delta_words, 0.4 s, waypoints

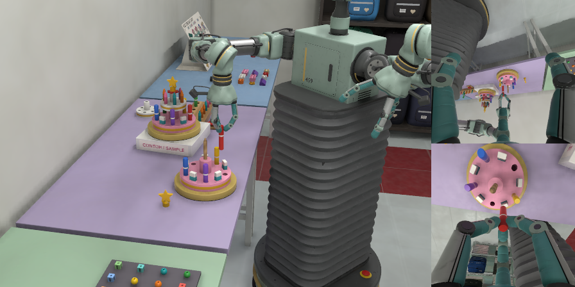R 22 625 1451, 0 100 1, 52 -1 86, 11, tips 0 -14 146, 12 7 146, -11 6 146. L 416 490 1222, -37 91 22, -4 22 -98, 142, tips 0 82 147, 71 -41 147, -71 -41 147. Base. Camera 831, 0 43 90, 100 -1 0

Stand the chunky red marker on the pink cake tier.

R right 15 down 58 near 38 tipnear 1 close 11t500512494i484489489m517491489 L left 1 away 1 B500500499
